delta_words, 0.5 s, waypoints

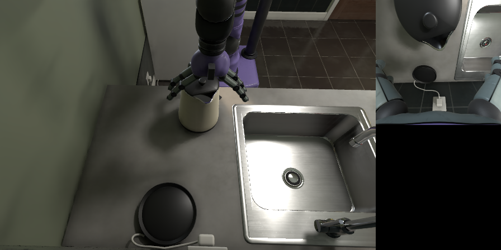R 53 478 370, 0 99 -14, 100 0 -3, 126, tips 18 -101 127, 18 101 129, -18 101 129, -18 -101 129. Camera 724, 0 86 50, 100 0 0

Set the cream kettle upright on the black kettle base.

R left 18 up 1 away 168 tipnear 32 ccw 1 tipleft 1i500501499m500501499r500499499
